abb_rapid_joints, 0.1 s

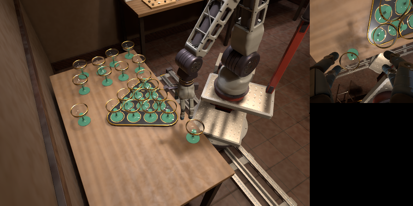R joints 34 5 142 -1 33 116, 554 -177 194, 0 0 -100, -86 -51 1, 103, tips 18 -60 147, 18 60 147, -18 60 147, -18 -60 147. Torso joints 380. Base. Camera 1179 -32 927, -61 -28 -75, -39 92 -2
MoveAbsJ [33.9,5.0,141.9,-0.6,33.2,115.7], vmax, fine, tool0;
g_MoveTo 103.3;
Set_thumb [18.3,-59.7,146.9];
Set_index [18.4,59.6,147.0];
Set_middle [-18.4,60.0,147.1];
Set_ring [-18.4,-59.8,146.9];
Set_torso [380.0];
Set_base [0.0,0.0,0.0];

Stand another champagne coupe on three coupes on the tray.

MoveAbsJ [29.7,3.8,142.7,0.1,33.3,110.4], vmax, fine, tool0;
g_MoveTo 103.7;
Set_index [18.4,59.9,146.9];
Set_middle [-18.4,60.3,147.0];
Set_ring [-18.4,-60.2,146.8];
